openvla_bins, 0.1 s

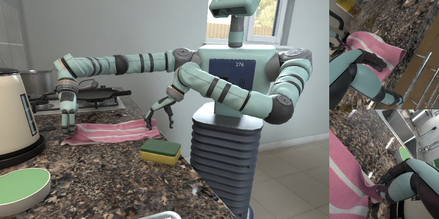R -278 63 580, -8 97 25, 27 26 -93, 0, tips 13 37 102, 18 48 104, 3 46 103. L -14 59 698, 4 96 27, 100 -5 2, 61, tips 13 -2 105, 18 -76 105, 4 -76 105. Camera 266, 2 -96 -28

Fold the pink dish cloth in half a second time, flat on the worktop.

126 130 125 127 140 132 0 128 128 128 128 128 128 128 128 128 128 128 128 128 128 128 198 128 128 128 128 128 128 128 128 128
